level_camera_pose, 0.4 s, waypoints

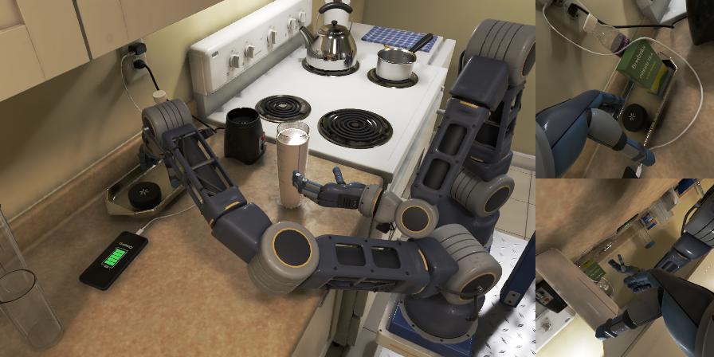R 99 537 673, -38 0 92, -92 0 -38, 81, tips 13 -8 104, 18 86 105, 3 86 105, -11 87 103. L -243 574 739, 0 100 0, 63 0 -78, 81, tips 12 12 103, 18 -90 104, 3 -90 105, -11 -91 102. Camera 686, -1 63 78, 100 1 0
R525634418462500592408500462081t500500500i500500500m500500500r500500500 L439644435500600500563500422081t500500500i500500500m500500500r500500500

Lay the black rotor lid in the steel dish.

R526634416462500592408500462080 L448639429501600500563500422081i501500500r500499500
